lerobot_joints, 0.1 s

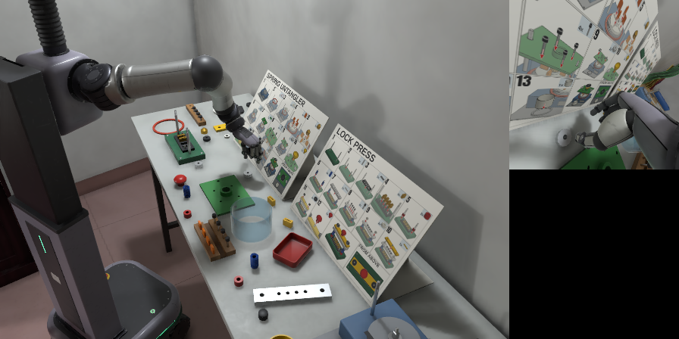R joints 120 62 23 108 62 74 -38, 412 -388 79, 0 0 -100, 2 -100 0, 23, tips 13 14 105, 12 64 106, 5 37 62, -8 34 55. Torso joints 811. Base. Camera -580 -1142 887, 66 49 -57, 59 -81 -2
{"j1.pos": 119.5, "j2.pos": 61.7, "j3.pos": 23.2, "j4.pos": 108.2, "j5.pos": 61.6, "j6.pos": 74.5, "j7.pos": -38.0, "grip.pos": 29, "thumb_x.pos": 12.8, "thumb_y.pos": 14.5, "thumb_z.pos": 104.9, "index_x.pos": 12.3, "index_y.pos": 64.3, "index_z.pos": 105.8, "middle_x.pos": 5.5, "middle_y.pos": 36.7, "middle_z.pos": 62.2, "ring_x.pos": -8.1, "ring_y.pos": 33.8, "ring_z.pos": 54.9, "t1.pos": 811.3, "forward.pos": 0.0, "left.pos": 0.0, "turn_left.pos": 0.0}

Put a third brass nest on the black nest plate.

{"j1.pos": 127.2, "j2.pos": 73.3, "j3.pos": 16.8, "j4.pos": 105.3, "j5.pos": 59.9, "j6.pos": 76.9, "j7.pos": -41.8, "grip.pos": 29, "thumb_x.pos": 12.7, "thumb_y.pos": 14.6, "thumb_z.pos": 104.9, "index_x.pos": 12.2, "index_y.pos": 63.6, "index_z.pos": 105.8, "middle_x.pos": 5.5, "middle_y.pos": 36.7, "middle_z.pos": 62.3, "ring_x.pos": -8.1, "ring_y.pos": 33.8, "ring_z.pos": 55.0, "t1.pos": 811.3, "forward.pos": -0.2, "left.pos": 0.0, "turn_left.pos": 0.0}
